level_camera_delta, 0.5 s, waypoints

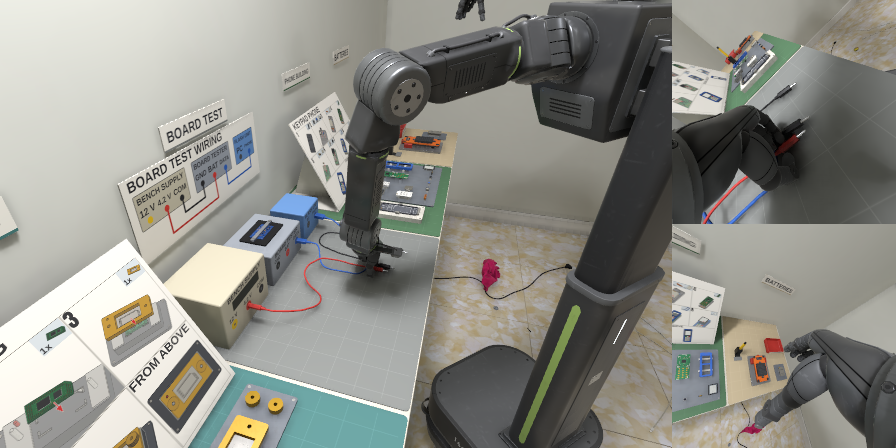R 407 77 1333, 0 100 0, -46 0 89, 81, tips 13 -10 103, 18 89 104, 3 89 105, -11 90 102, -24 88 86. L 87 594 755, 0 100 0, -30 0 -96, 8, tips 15 -25 91, 15 -54 92, 5 -36 62, -9 -34 56, -18 -33 50. Base. Camera 596, 0 52 85, 100 1 0

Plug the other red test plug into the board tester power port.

R500500500 L500500500500500500492t500497500i501508500m500500500r500500499l500500500 B500500500
